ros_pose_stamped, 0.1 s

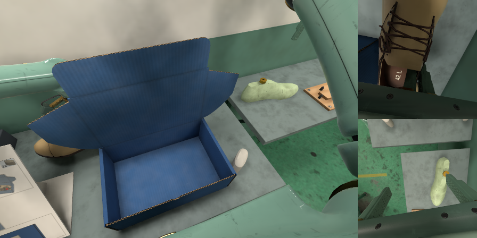R 424 -557 331, -4 17 -98, 99 16 -1, 110. L 544 116 114, 5 -7 -100, 100 -2 5, 6. Base. Head -20 52. Camera 121 -26 568, 58 -21 -78, -34 -94 0
right_pose: {position: {x: 0.4242, y: -0.5567, z: 0.3307}, orientation: {x: -0.646, y: -0.759, z: -0.054, w: 0.070}}
right_gripper: {position: 0.1100}
left_pose: {position: {x: 0.5441, y: 0.1165, z: 0.1142}, orientation: {x: 0.712, y: 0.700, z: -0.007, w: 0.045}}
left_gripper: {position: 0.0059}
base: {forward: 0.0000, left: 0.0000, turn_left: 0.000}
head: {pan: -0.350, tilt: 0.900}

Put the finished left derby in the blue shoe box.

right_pose: {position: {x: 0.4241, y: -0.5564, z: 0.3310}, orientation: {x: -0.646, y: -0.759, z: -0.054, w: 0.070}}
left_pose: {position: {x: 0.5439, y: 0.1340, z: 0.1404}, orientation: {x: 0.713, y: 0.700, z: -0.005, w: 0.040}}
left_gripper: {position: 0.0000}
base: {forward: 0.0001, left: 0.0000, turn_left: 0.000}
